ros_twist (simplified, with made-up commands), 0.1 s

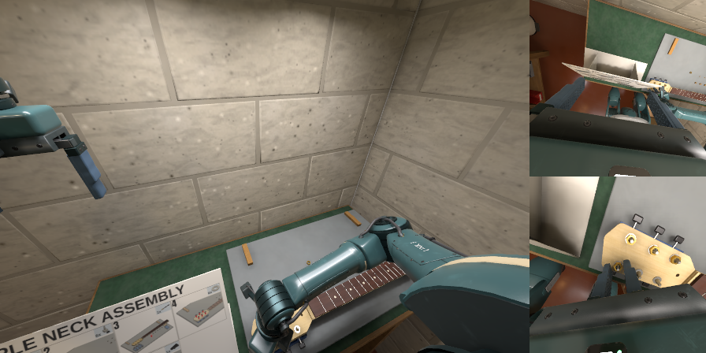R 248 -103 66, 0 1 -100, 58 -81 -1, 21. L 414 184 488, 0 0 -100, 0 -100 0, 110. Base. Head -22 32. Camera 112 -33 650, 79 -32 -53, -37 -93 0

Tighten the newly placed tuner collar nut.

right_twist: {linear: {x: 0.000, y: 0.000, z: 0.000}, angular: {x: 0.00, y: 0.00, z: 0.00}}
right_gripper: {position: 0.021}
left_twist: {linear: {x: 0.000, y: 0.000, z: 0.000}, angular: {x: 0.00, y: 0.00, z: 0.00}}
left_gripper: {position: 0.110}
cmd_vel: {linear: {x: 0.000, y: 0.000}, angular: {z: 0.00}}
head: {pan: 0.00, tilt: 0.00}
